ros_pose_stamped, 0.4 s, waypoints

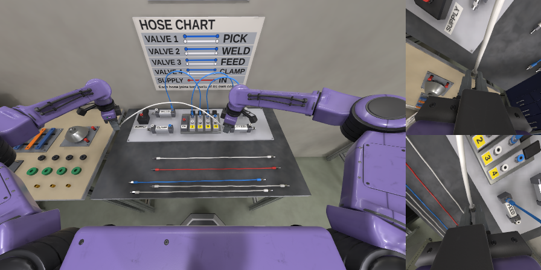R 540 -117 154, 4 8 -100, 94 -34 1, 13. L 554 439 154, -8 16 -98, -89 -45 0, 13. Base. Head 0 54. Camera 123 0 684, 58 0 -81, 0 -100 0
right_pose: {position: {x: 0.5398, y: -0.1174, z: 0.1541}, orientation: {x: -0.816, y: -0.576, z: -0.039, w: 0.024}}
right_gripper: {position: 0.0131}
left_pose: {position: {x: 0.5542, y: 0.4387, z: 0.1540}, orientation: {x: -0.847, y: 0.524, z: 0.074, w: 0.046}}
left_gripper: {position: 0.0132}
base: {forward: 0.0000, left: 0.0000, turn_left: 0.000}
head: {pan: 0.001, tilt: 0.950}

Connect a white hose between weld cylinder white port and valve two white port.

right_pose: {position: {x: 0.5992, y: -0.0598, z: 0.1524}, orientation: {x: -0.839, y: -0.473, z: -0.235, w: 0.129}}
right_gripper: {position: 0.0001}
left_pose: {position: {x: 0.6496, y: 0.3781, z: 0.1492}, orientation: {x: -0.906, y: 0.404, z: -0.114, w: -0.048}}
left_gripper: {position: 0.0000}
head: {pan: -0.001, tilt: 0.948}
